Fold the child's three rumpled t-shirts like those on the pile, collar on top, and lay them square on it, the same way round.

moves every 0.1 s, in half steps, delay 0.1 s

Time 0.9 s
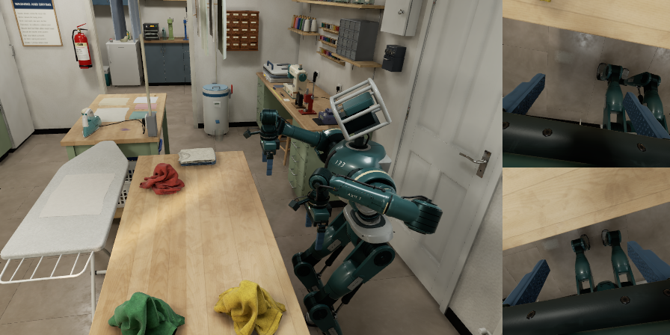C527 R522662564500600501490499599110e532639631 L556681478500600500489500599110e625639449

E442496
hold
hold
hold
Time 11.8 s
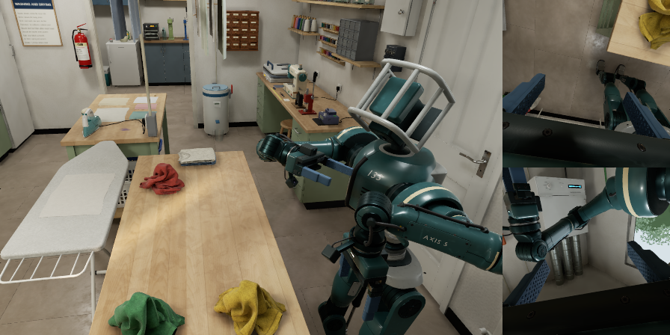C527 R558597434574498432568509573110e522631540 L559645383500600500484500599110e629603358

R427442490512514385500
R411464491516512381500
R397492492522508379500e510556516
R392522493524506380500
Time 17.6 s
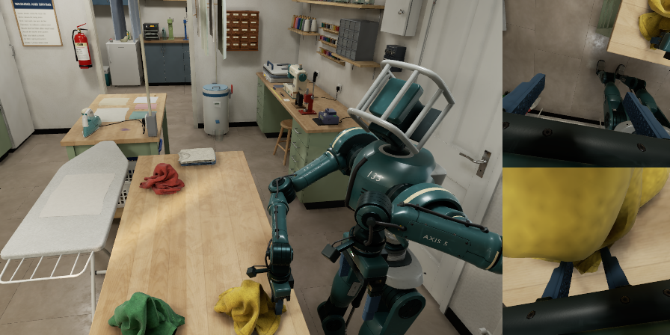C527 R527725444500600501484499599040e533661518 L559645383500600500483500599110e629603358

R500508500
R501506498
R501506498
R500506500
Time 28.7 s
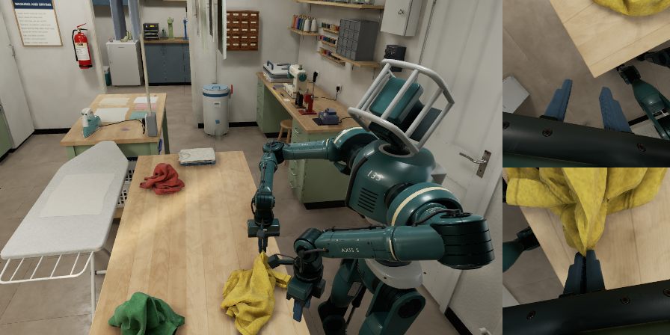C527 R516714497500600500400500493004e528646570 L537682402500600499554501584040e593593366

L514494449498474504500
L517496444498470504500
L521498444501468503500
L526502444504466502500e560526478
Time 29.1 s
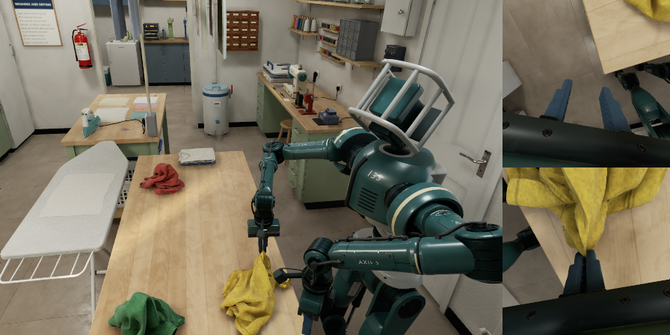C527 R516714497500600500400500493004e528646570 L540681391498600499535502594040e602596362

L531508446506462501500
L532516453509460500500
L533524465511462501500
L531532478512464499500e550566480
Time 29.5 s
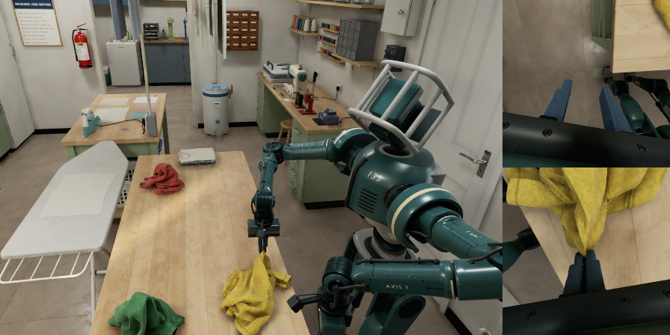C527 R516714497500600500400500493004e528646570 L547683380496600504508497600040e616604357

L528540494515466496500e541576485
L522546511518468495500e530586488
L514550529521472495500e520596492
L506550547521478493500
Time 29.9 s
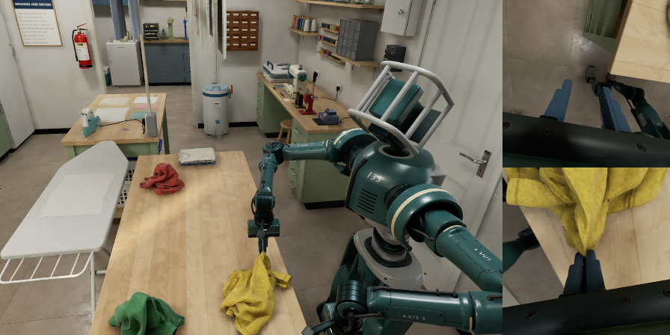C527 R516714497500600500400500493004e528647570 L552692380496599515483484597040e625621354

R499500502 L495550564521484493500e486602502
L486544578520490492500e470596507
L476536593518496491500e451592514
R500502500500498500500 L474530603515502492500e437586520
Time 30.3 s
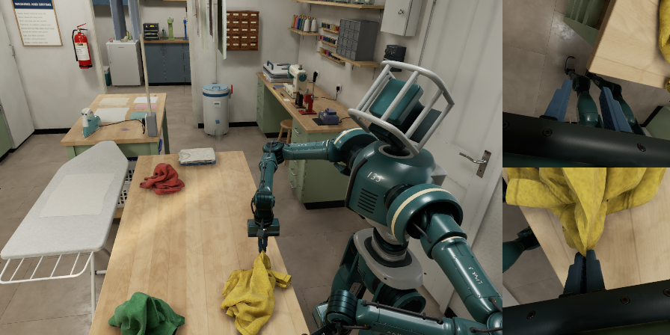C527 R516714498500600500400500493004e528646570 L550702395499595530472471592040e623642354

L469518607510506494500e427572526
L470510610505510494500e415560532
L471500608502514496500e409546535
L474496603498518499500e405532538
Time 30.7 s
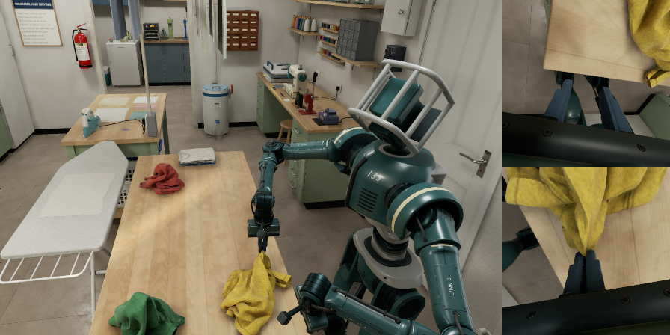C527 R516714498500600500400500492004e528646570 L543706418506593536475467591040e607658359

L476490598494518499500e404518542
L480486590488518501500e404504544
L484484581487518505500e411494545
L488482570484518505500e418486544
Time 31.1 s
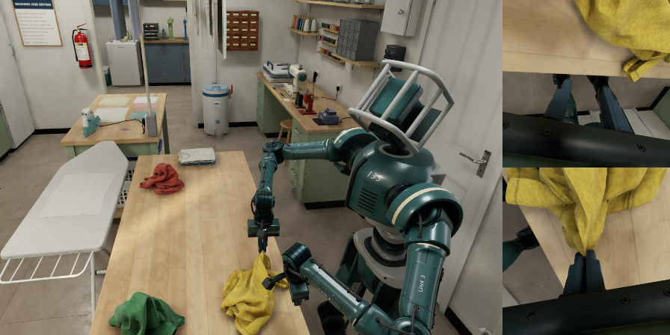C527 R516714498500600500400500492004e528646570 L538704438510595528488473595040e586662368

L489482559483516507500e424480545
L489484548482514509500e435474541
L493486541482514509500e442472541
L493486532482512509500e450472538
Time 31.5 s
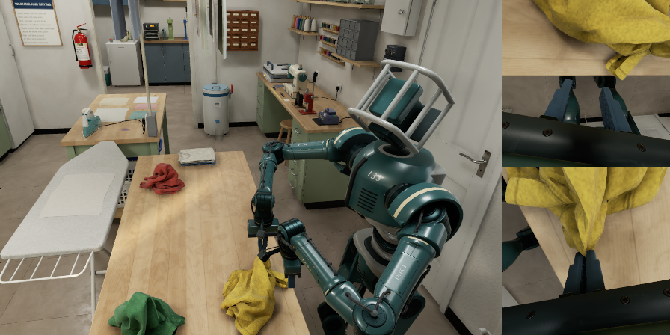C527 R516714498500600500400500492004e528646570 L536700450508599514501485599040e570658377

L495488524484510510500e458474531
L495490520487508509500
L496494513490506506500e477482520
R500498500 L497496510494502504500
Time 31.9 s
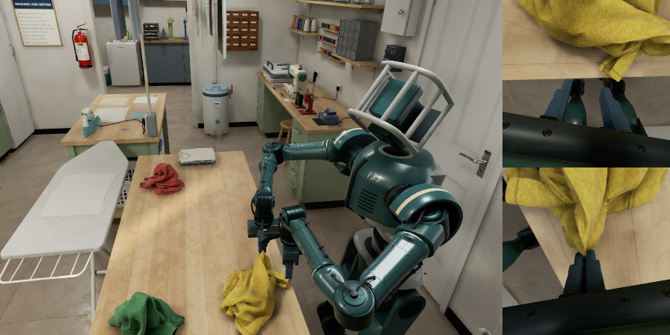C527 R516714498500600500400500492004e528647570 L534698455502600503508497600040e560653384

L497496505496502503500
hold
hold
hold
R500500500497500501500 L502502501500500500520
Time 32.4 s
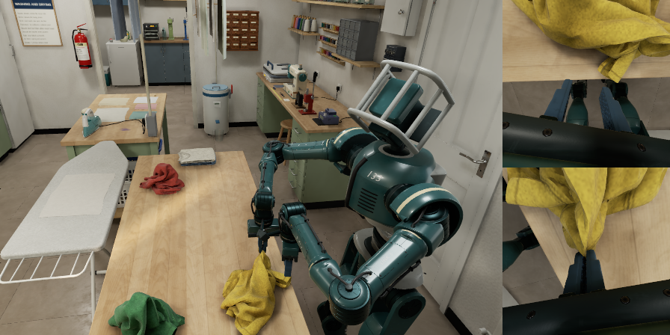C527 R516714498500600500400500492004e528646570 L534697456500600500509500600040e558651386

R500500500494500499500 L501502503
R500500500490500497500 L499502506500498500500
R500500500484500496500 L497504510
R499502502477500497500 L496510516500498500500
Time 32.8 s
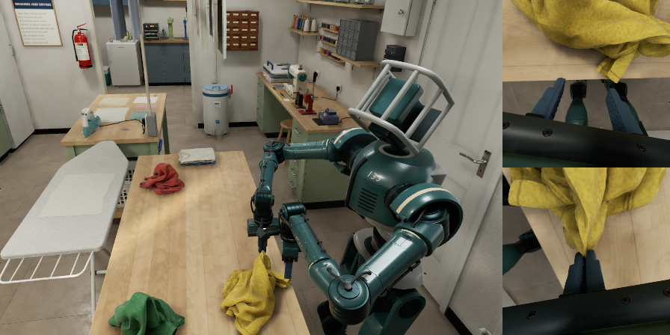C527 R516714497501600495400501492004e529647572 L534698457500600500509500600060e558651386

R498502504472502497500 L498514521500498500500
R499500502470500497500 L498516521500498500500
R501498498469500496500 L498520521500498500500
R501498498469500496500 L497526523500498500500
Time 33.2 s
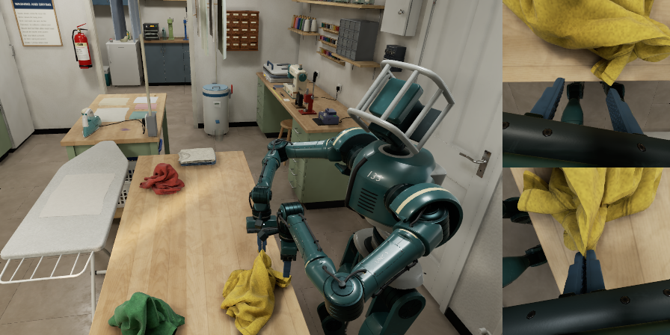C527 R516714498504597475400502492004e534649581 L533701461500600500507500600060e556653390

R501500498469500496500 L497532523500496500500
R499500497473500496500 L497542525
R499498497479500497500 L498552526502498501500
R500498500487500498500 L500562522502498501500e501524521
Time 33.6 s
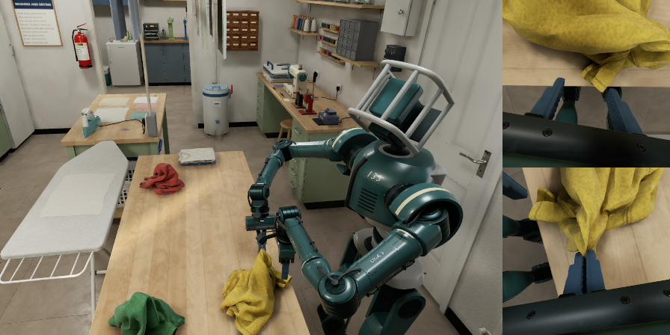C527 R516714497507589455400504492004e540652589 L533709466501600500505500600060e555657394

R500500500492500498500 L500568518500496500500
L501560512
L501550507
L501534503
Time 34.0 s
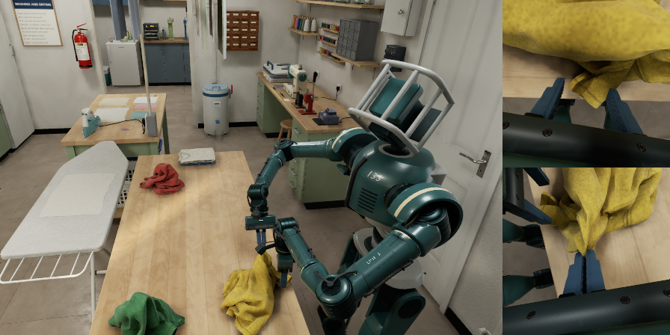C527 R516714497508587451400504492004e542653591 L533722470501600500503500600060e555663398

L500522500
hold
hold
hold
